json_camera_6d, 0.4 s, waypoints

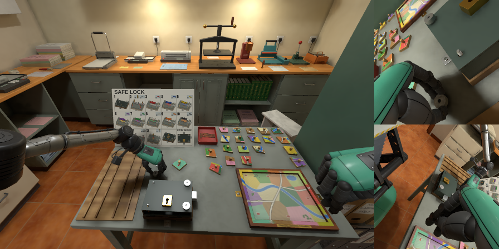R 290 157 311, 1 80 60, -100 -4 7, 0, tips 16 63 116, 25 50 126, 5 40 120, -10 41 64, -22 40 57. L -139 209 684, 1 80 60, -99 -6 9, 17, tips 15 -31 124, 24 -62 126, 7 -63 126, -10 -40 60, -21 -40 54. Base. Head 6 34. Camera 1396, -1 -80 -60
{"right": {"position": [0.290, 0.157, 0.311], "rotation": [-0.085, 0.599, -0.796, -0.996, -0.044, 0.073], "gripper": 0.000, "thumb": [0.016, 0.063, 0.116], "index": [0.025, 0.050, 0.126], "middle": [0.005, 0.040, 0.120], "ring": [-0.010, 0.041, 0.064], "little": [-0.022, 0.040, 0.057]}, "left": {"position": [-0.139, 0.209, 0.684], "rotation": [-0.109, 0.598, -0.794, -0.994, -0.061, 0.091], "gripper": 0.017, "thumb": [0.015, -0.031, 0.124], "index": [0.024, -0.062, 0.126], "middle": [0.007, -0.063, 0.126], "ring": [-0.010, -0.040, 0.060], "little": [-0.021, -0.040, 0.054]}, "base": [0.000, 0.000, 0.000], "head": [0.110, 0.591]}

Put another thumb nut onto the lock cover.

{"right": {"position": [0.290, 0.157, 0.311], "rotation": [-0.085, 0.599, -0.796, -0.996, -0.044, 0.073], "gripper": 0.000, "thumb": [0.015, 0.048, 0.123], "index": [0.023, 0.048, 0.125], "middle": [0.006, 0.048, 0.125], "ring": [-0.010, 0.041, 0.063], "little": [-0.021, 0.040, 0.058]}, "left": {"position": [-0.139, 0.198, 0.675], "rotation": [-0.036, 0.601, -0.798, -0.999, -0.017, 0.032], "gripper": 0.003, "thumb": [0.016, -0.041, 0.121], "index": [0.023, -0.057, 0.124], "middle": [0.006, -0.058, 0.123], "ring": [-0.010, -0.041, 0.058], "little": [-0.021, -0.041, 0.053]}, "base": [0.000, 0.000, 0.000], "head": [0.110, 0.591]}
